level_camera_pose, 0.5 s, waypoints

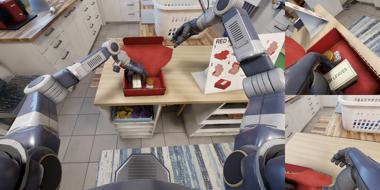R 172 297 558, -58 81 -11, 5 17 98, 67, tips 15 6 125, 21 87 126, 4 88 126, -13 88 121, -28 90 109. L -32 481 451, 0 100 0, -100 0 -4, 60, tips 16 -7 125, 21 -82 126, 4 -81 125, -13 -82 122, -28 -82 110. Base. Head 0 54. Camera 1427, 0 81 58, 100 0 0
R543574390442581489505517598067t500500500i500500500m500500500r500500500l500500500 L492620363500600500400500496060t500500500i500500500m500500500r500500500l500500500 B500500500 E500500

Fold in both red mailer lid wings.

Ri500499500 L492615362500600500400500496063t499500500i500496500m500496500r500496500l500493499
